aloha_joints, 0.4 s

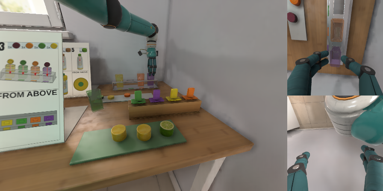R joints 161 -4 48 135 22 103 -7, 132 -309 431, 20 -9 -97, 44 90 1, 126, tips 0 -75 146, 12 74 147, -12 74 147. L joints 90 69 -63 36 -88 91 50, 585 538 94, -5 -6 -100, 46 89 -7, 30, tips 0 23 146, 12 -24 147, -12 -24 147. Torso joints 410. Base. Head 52 24. Camera 157 73 213, 57 72 -41, 78 -62 0
[1.575, 1.200, -1.094, 0.626, -1.528, 1.597, 0.873, 0.24, 0.000, 0.023, 0.146, 0.012, -0.024, 0.147, -0.012, -0.024, 0.147, 2.813, -0.067, 0.842, 2.351, 0.384, 1.797, -0.116, 1.00, 0.000, -0.075, 0.146, 0.012, 0.074, 0.147, -0.012, 0.074, 0.147, 0.410, 0.000, 0.000, 0.000, 0.900, 0.418]

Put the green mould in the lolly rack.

[1.529, 1.425, -1.065, 1.028, -1.468, 1.686, 1.119, 0.40, 0.000, 0.034, 0.145, 0.012, -0.033, 0.147, -0.012, -0.033, 0.147, 2.813, -0.067, 0.842, 2.351, 0.384, 1.796, -0.116, 1.00, 0.000, -0.075, 0.146, 0.012, 0.074, 0.147, -0.012, 0.074, 0.147, 0.410, 0.000, 0.000, 0.000, 0.900, 0.418]
